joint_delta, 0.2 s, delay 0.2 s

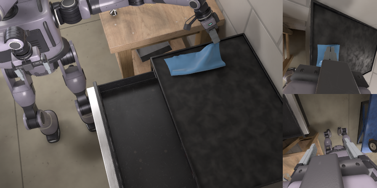R joints 125 -2 -88 80 -56 97 -95, 336 63 1140, 0 0 -100, 0 -100 0, 94. L joints 96 93 -74 51 78 -74 46, 331 825 1043, 42 34 -84, 90 -9 42, 1. Torso joints 354. Camera 1153 314 2187, -50 9 -86, 27 96 -5

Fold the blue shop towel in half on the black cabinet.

R500499500500500500500500 L482557463541587567497499
